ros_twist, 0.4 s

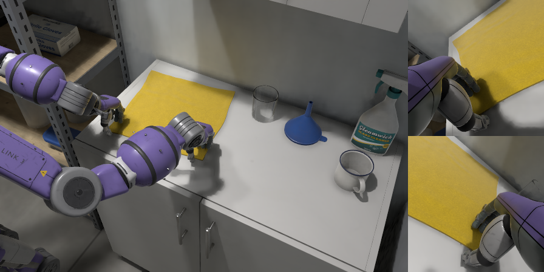R 454 -465 25, 0 1 -100, 99 13 0, 44, tips 15 18 124, 21 76 126, 4 76 125, -12 77 122. L 423 -192 25, -1 0 -100, -99 -13 0, 44, tips 15 -17 124, 21 -76 125, 4 -77 125, -12 -77 122. Camera -163 -823 872, 59 32 -74, 48 -88 0

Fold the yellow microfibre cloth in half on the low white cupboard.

right_twist: {linear: {x: 0.000, y: 0.000, z: -0.024}, angular: {x: 0.00, y: 0.00, z: 0.00}}
right_gripper: {position: 0.043}
right_thumb: {thumb_x: 0.000, thumb_y: 0.000, thumb_z: 0.000}
right_index: {index_x: 0.000, index_y: 0.000, index_z: 0.000}
right_middle: {middle_x: 0.000, middle_y: 0.000, middle_z: 0.000}
right_ring: {ring_x: 0.000, ring_y: 0.000, ring_z: 0.000}
left_twist: {linear: {x: 0.000, y: 0.000, z: -0.023}, angular: {x: 0.00, y: 0.00, z: 0.00}}
left_gripper: {position: 0.044}
left_thumb: {thumb_x: 0.000, thumb_y: 0.000, thumb_z: 0.000}
left_index: {index_x: 0.000, index_y: 0.000, index_z: 0.000}
left_middle: {middle_x: 0.000, middle_y: 0.000, middle_z: 0.000}
left_ring: {ring_x: 0.000, ring_y: 0.000, ring_z: 0.000}
